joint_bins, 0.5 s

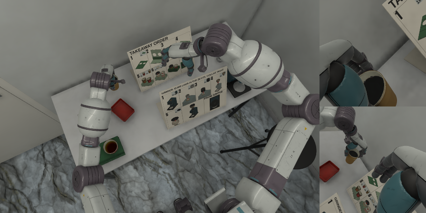R joints 138 69 -84 104 99 -76 7, 692 -351 1253, -2 0 -100, 86 50 -2, 100, tips 21 -2 153, 30 118 155, 6 118 154. L joints 92 5 -46 67 33 -77 20, 945 -94 967, 1 0 -100, -94 35 0, 62, tips 21 -15 153, 30 -96 154, 5 -97 154. Torso joints 430. Base. Camera 335 -29 2030, 29 -19 -94, -52 -85 1

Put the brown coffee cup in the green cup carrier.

128 128 128 128 128 128 128 215 128 128 128 128 128 128 128 128 128 104 165 138 199 137 101 135 99 128 128 128 128 128 128 128 128 128 128 128 128 128
